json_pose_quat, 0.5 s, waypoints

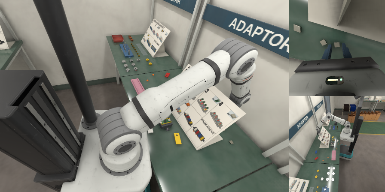R 656 206 827, 0 0 -100, -60 80 0, 34. Base. Camera 91 -209 1480, 12 70 -70, 99 -10 7
{"arm": {"position": [0.656, 0.206, 0.827], "rotation": [0.000, -0.315, 0.949, -0.001], "gripper": 0.034}, "base": [0.000, 0.000, 0.000]}

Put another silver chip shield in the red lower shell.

{"arm": {"position": [0.656, 0.206, 0.820], "rotation": [0.001, -0.316, 0.949, 0.000]}, "base": [0.000, 0.000, -0.001]}
